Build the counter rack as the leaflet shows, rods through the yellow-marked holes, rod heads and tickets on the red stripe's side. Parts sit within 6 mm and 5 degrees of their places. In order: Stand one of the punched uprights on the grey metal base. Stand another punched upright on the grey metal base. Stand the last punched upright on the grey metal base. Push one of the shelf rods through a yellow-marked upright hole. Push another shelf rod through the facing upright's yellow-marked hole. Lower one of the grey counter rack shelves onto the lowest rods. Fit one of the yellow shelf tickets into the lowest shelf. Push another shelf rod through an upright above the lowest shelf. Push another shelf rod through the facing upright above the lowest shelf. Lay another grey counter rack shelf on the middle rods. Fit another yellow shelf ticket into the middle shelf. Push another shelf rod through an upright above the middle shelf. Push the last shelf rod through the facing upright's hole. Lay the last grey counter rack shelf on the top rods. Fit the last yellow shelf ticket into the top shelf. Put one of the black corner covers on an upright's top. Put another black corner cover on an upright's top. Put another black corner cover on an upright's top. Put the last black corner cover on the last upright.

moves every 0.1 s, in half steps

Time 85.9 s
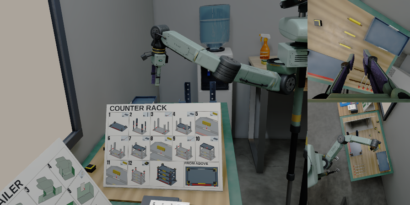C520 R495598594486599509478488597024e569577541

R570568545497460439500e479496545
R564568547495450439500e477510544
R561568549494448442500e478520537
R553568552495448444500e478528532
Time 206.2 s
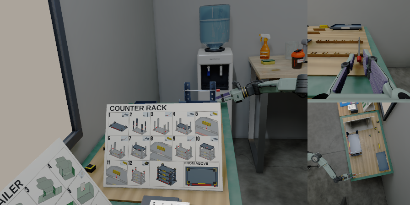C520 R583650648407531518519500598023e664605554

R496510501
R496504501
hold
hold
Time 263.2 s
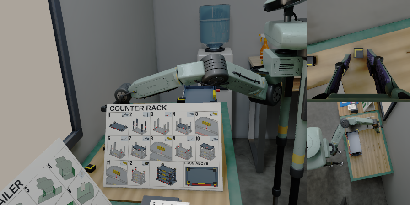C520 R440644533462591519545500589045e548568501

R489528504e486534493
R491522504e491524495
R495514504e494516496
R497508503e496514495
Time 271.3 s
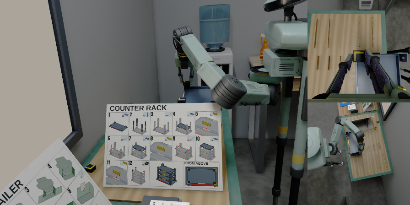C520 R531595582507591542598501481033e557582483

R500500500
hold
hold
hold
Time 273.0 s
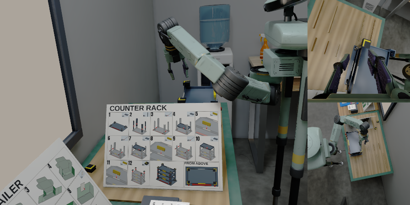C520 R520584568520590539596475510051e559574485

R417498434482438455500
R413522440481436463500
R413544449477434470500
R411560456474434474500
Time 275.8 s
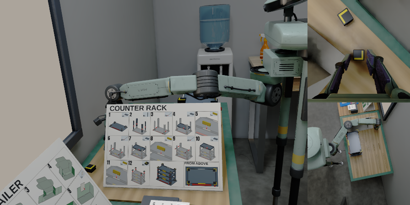C520 R442649518482598489448500585045e541580503

R495524498
R497516499
R499510498
hold
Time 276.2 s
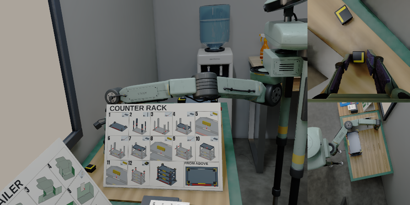C520 R442652517482598489448500585045e540582503

R500502500
R500500500500500500460
R500500500500500500460
R500500500500500500460
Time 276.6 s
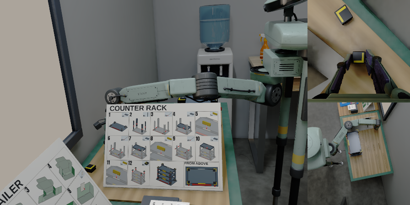C520 R442652517482598489448500585038e540582503

R500500500500500500462
hold
hold
hold
hold
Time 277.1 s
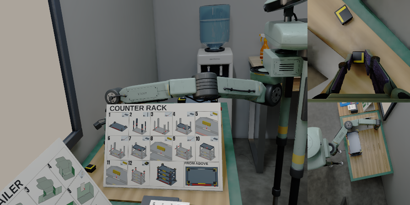C520 R442652517482598489448500585033e540582503

R506476504
R514450509500502500500
R532436520499506503500e528464478
R550438527498510505500e540472456
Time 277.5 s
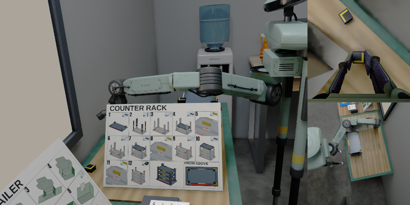C520 R447641520480597489451500587033e543576501

R569438537496516506500e552486441
R583434546497520508500e554508431
R589434550497522510500e550518437
R588436553497522510500e545514450
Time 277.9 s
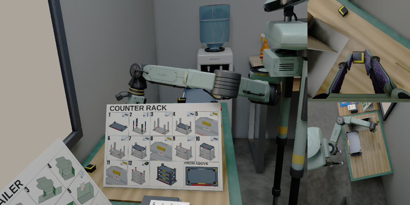C520 R465627530470595489464500593033e555576487

R588438553495522509500e539504463
R592436552495522509500e541486473
R596438552496518506500e530494479
R596442552497516503500e520498485
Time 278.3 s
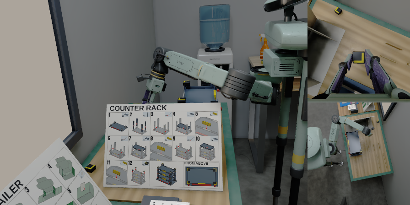C520 R482615541463592490477501597033e564575480

R596444552497512499500e517484495
R596446550499508496500
R600444550499508496500
R600444550499508496500
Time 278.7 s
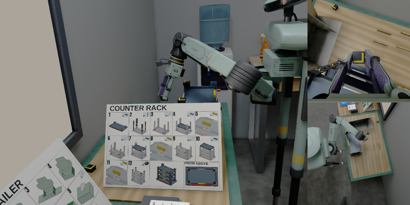C520 R506601553462592492486503599033e569569480

R600444550499508496500
R600446550499506496500
R600448550497506497500e503458525
R603454552497510497500e478478530
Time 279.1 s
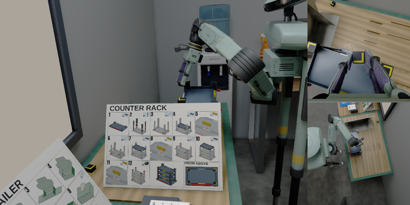C520 R525591562462592492490505599033e572560484

R604468549495514498500e472484533
R604486544491516499500e486472534
R608506543488520498500
R612520543487524499500
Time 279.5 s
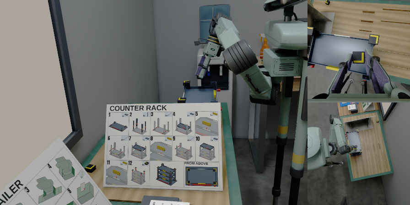C520 R551588574459591490504513599033e568554491

R599524538487524499500e471476551
R578520529491518499500e446496558
R553514520495512498500e451502550
R529508512497508497500e471502531
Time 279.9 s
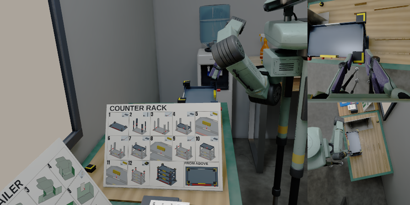C520 R566591579457590489516519597033e561551501

Re485504517
R503500501500500500500
hold
hold
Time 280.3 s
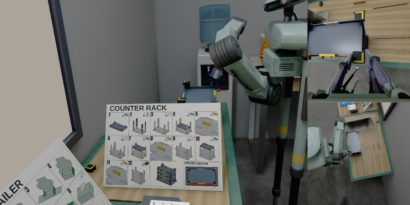C520 R567592579458590489517519597033e559551503

hold
hold
R499504503
R497508503
R499510503
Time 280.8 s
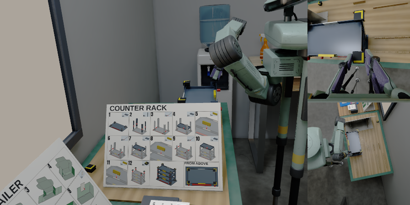C520 R566592580458590489517520597033e559551503

R500508500
R497504497
R494502496
R491500495
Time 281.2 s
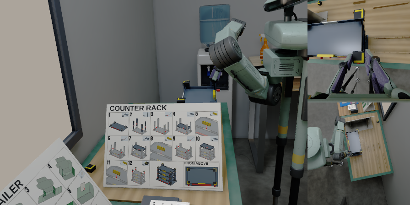C520 R565594579458590489517519597033e559552503

R491500495
R491502495
R494500496
R494500496
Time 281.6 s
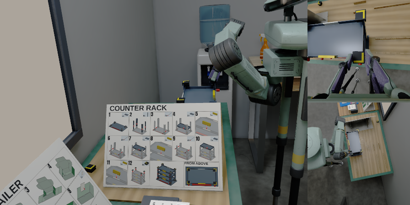C520 R564594578458590489517519597033e558553502

R494500496
R493502494501500497500
R493504494504500494500
R494504496508500488500
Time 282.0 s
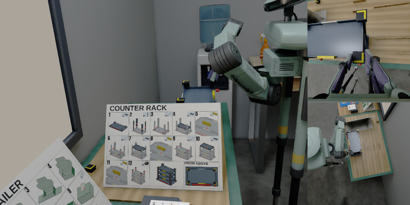C520 R563594578461592492517516597033e558556500

R494506496510500483500
R494506496513500480500
R497506499513500480500
R503508501510500483500
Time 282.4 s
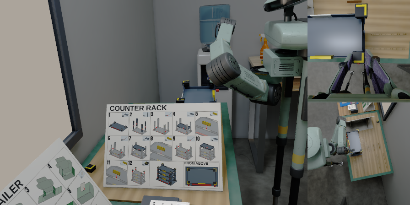C520 R562595577475597501519504598033e555565495

R505508502507500486500
R506506504
R506506504
hold
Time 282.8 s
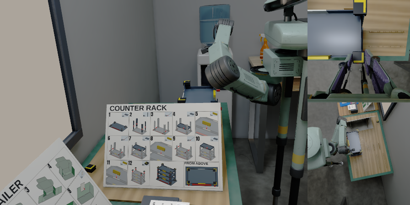C520 R563596578479598503519501598033e554567494

hold
hold
R500500500500500500515
R500500500500500500509
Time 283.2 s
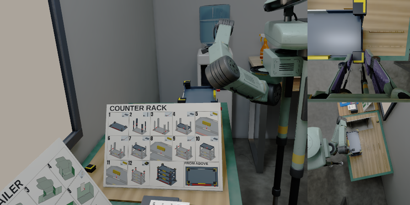C520 R563596578479598504519500598037e554567494

hold
hold
R500496500
R499480503
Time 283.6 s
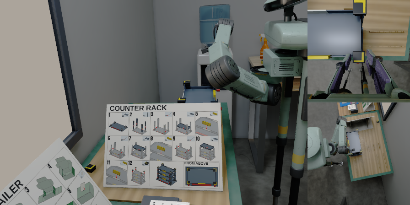C520 R563596578479598504519500598042e554567494

R494464507500500500508
R479456517
R462456528
R448462536
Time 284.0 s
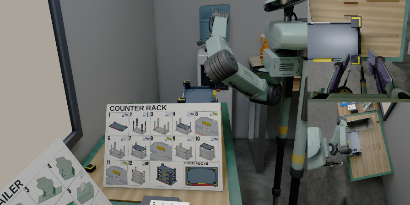C520 R559587581480598504519500598050e554562498

R440468537
R449478529e484492530
R467486520
R483494511
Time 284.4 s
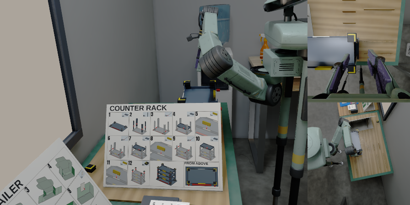C520 R548582588480598503519501598050e551560504

R494498502
hold
hold
hold
B500502500
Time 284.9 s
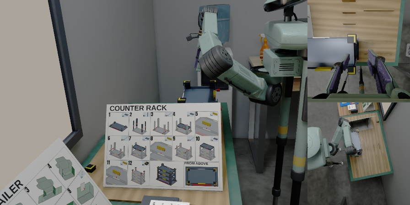C520 R548582588479598504519500598050e551560504

B501506500
B501512500
B502517500
B502521500
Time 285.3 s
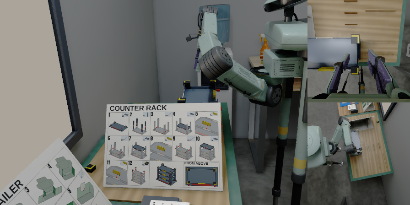C520 R546582584479598503519501598050e549560500

B503524500
B503528500
B504531500
B504534499
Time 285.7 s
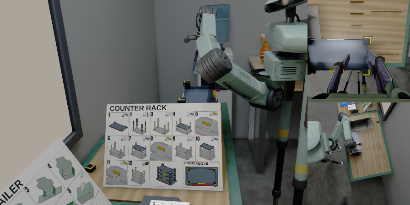C520 R543582572479598503519501598050e546560488

B504537499
R500500500 B504539500
B505541500
B505542500
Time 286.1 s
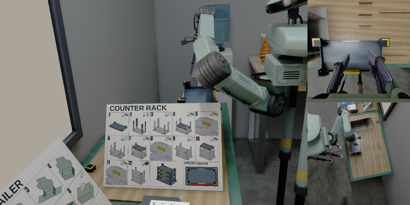C520 R538582556479598504519500598050e541560472

B505542500
B505543499
B505542499
B505541500
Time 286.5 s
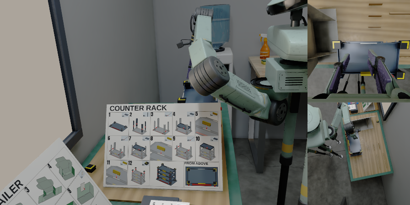C520 R532582538479598504519500598050e535560454

B504540500
B504539500
B504537500
B504533500
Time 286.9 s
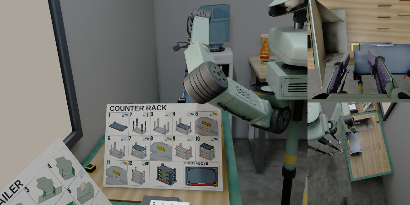C520 R527582523479598504519500598050e530560438

B504530499
B503526499
B502523500
B502519500
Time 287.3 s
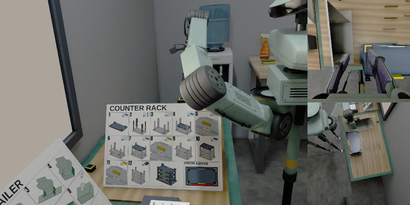C520 R523582511479598504519500598050e526560427

B502515500
B501510500
B501505500
hold
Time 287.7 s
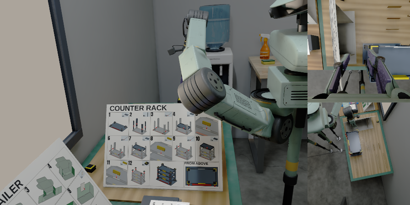C520 R522582506479598504519500598050e524560422

hold
hold
hold
R457496496516514498500
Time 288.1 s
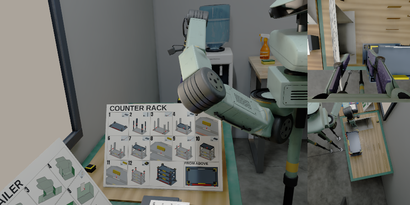C520 R522582506479598504519500598050e524560423

R413490494535530497500e489576446
R390486488543536495500e505578431
R385482488546538497500e496586448
R382484485545540499500e492582464
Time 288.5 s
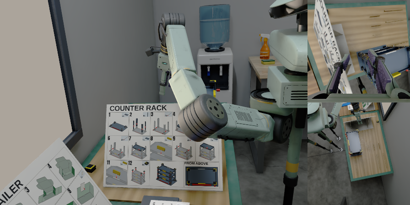C520 R500578504488592537543471586050e522577411

R382494480539540501500e485572484
R389504469525538507500
R396516460509536512500e481530512
R400528450494534517500e501488504
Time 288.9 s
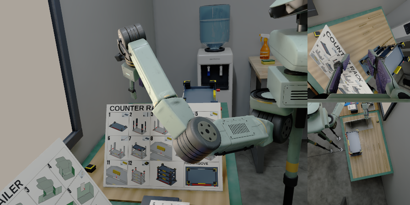C520 R476579498499583556566459563050e519589411

R397534438486534523500e508468503
R399536431482532525500e507462508
R402538434482532525500e498472516
R403538435482532525500
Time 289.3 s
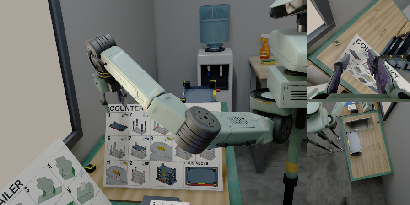C520 R457586485499588548583475549050e519582413

R406540438482532525500
R413544451480534525500
R419550464479536523500
R436566491478538520500
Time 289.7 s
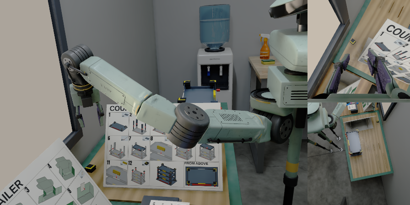C520 R437595473494593537596495528050e513582421

R456584520476540516500
R473594545476542514500
R483600559475544512500
R484604562474544510500
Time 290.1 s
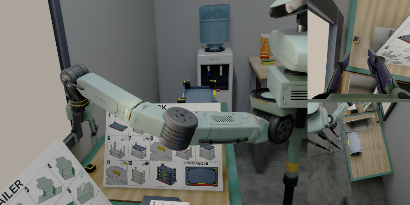C520 R428617480493598520599509491050e507589429

R484598558476542510500
R487588553480538508500
R488574546483532507500
R492548529489520504500
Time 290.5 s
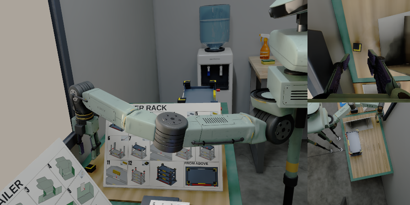C520 R425636492492599507592510462050e503595438

R497524514495510504500
R499508507499504503500
hold
hold
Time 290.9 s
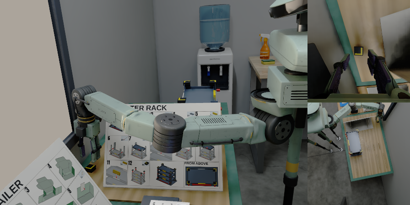C520 R424640494491599505590511458050e502596439

hold
hold
R498520501500500500494
R494538502
R494546502
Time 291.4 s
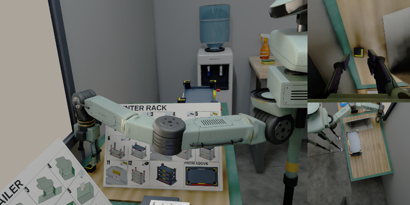C520 R424644494491599505590510458050e502598439

R495540504500500500504
R497532503
R498524501
R498516501
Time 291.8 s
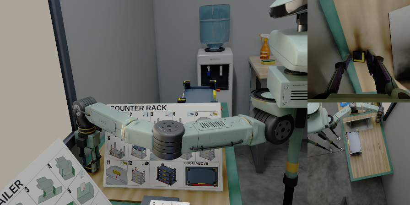C520 R423651495491599505590510458045e502601439

R498508501
hold
R500502500
hold
R500500500500500500460
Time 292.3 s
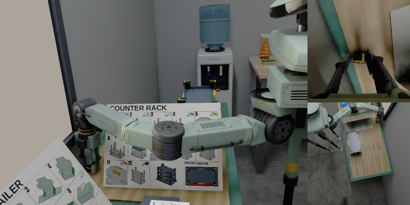C520 R423652495490599505590511458044e502602439

R500500500500500500460
R500500500500500500460
R500500500500500500463
hold
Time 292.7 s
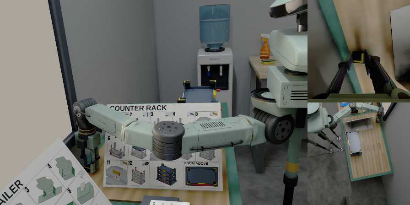C520 R423652495490599505590511458034e502602439

hold
hold
hold
R504474499
R507446495
